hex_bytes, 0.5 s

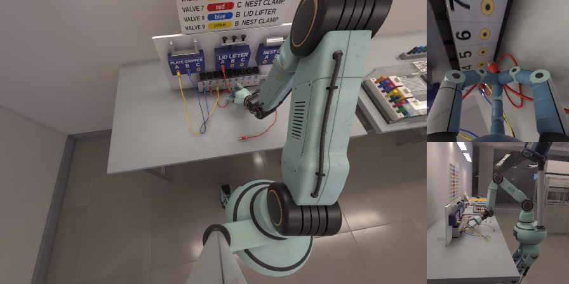R 98 620 532, -43 52 74, -17 75 -63, 0, tips 0 -8 132, 8 3 132, -7 3 133. Base. Head -9 68. Camera 661, 0 93 37, 100 0 0

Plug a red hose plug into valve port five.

81B7B284E8E08117E6FFF800800800800800800800800800800800800800800
